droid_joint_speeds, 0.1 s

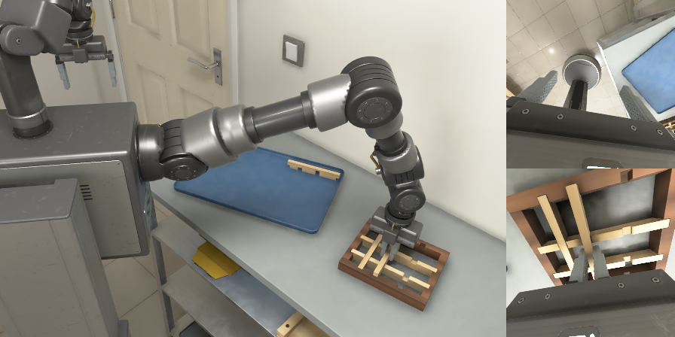R joints 22 119 -102 97 -12 20 -58, 32 -746 40, 0 0 -100, -67 -74 0, 11. L joints 144 -6 -121 93 -47 51 -165, 457 -22 340, 0 0 -100, 0 -100 0, 110. Torso joints 783. Base. Camera -700 -297 938, 77 -11 -62, -13 -99 1

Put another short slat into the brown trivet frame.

[0.01, -0.05, -0.03, -0.03, 0.02, -0.02, 0.01, 1.00, 0.00, 0.00, 0.00, 0.00, 0.00, 0.00, 0.00, 0.00, 0.000, 0.000, 0.000, 0.00]
